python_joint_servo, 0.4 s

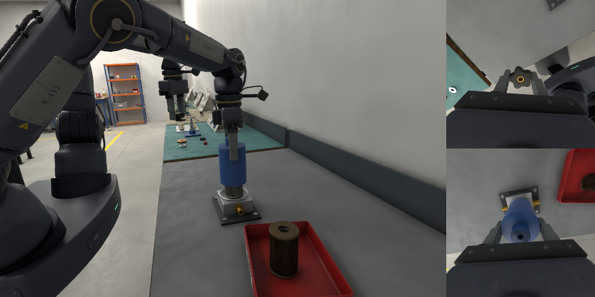R joints -20 51 21 69 -33 77 47, 512 38 1016, -1 0 -100, 0 -100 0, 73. L joints -67 -1 -65 107 -22 75 158, 357 281 1090, 0 0 -100, -50 -87 0, 44. Torso joints 530. Base. Camera 435 -580 1205, 9 96 -28, 99 -11 -6
right.servo_j([-0.355, 0.895, 0.363, 1.211, -0.577, 1.343, 0.829])
right.gripper.move(0.073)
left.servo_j([-1.161, -0.016, -1.128, 1.876, -0.379, 1.306, 2.759])
left.gripper.move(0.044)
torso.move(0.530)
base.move(0.000, 0.000, 0.000)

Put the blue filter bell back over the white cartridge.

right.servo_j([-0.353, 0.894, 0.361, 1.220, -0.579, 1.333, 0.831])
right.gripper.move(0.063)
left.gripper.move(0.034)
